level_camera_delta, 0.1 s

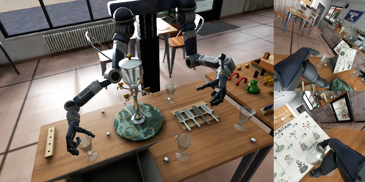R -323 662 479, 78 37 -50, -54 0 -84, 91, tips 15 -6 124, 23 99 126, 6 100 125, -10 40 66, -21 39 60. L 283 541 629, -89 37 -25, -27 0 96, 96, tips 15 12 123, 24 -105 125, 6 -106 125, -10 -40 66, -21 -39 60. Base. Camera 765, -6 61 79, 99 10 0

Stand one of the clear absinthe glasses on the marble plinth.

R500500500500500500491t500506500i500496500m500495500r500500500l500500500 Lt500500500i499499500m500500500r500500500l500500500 B500500500
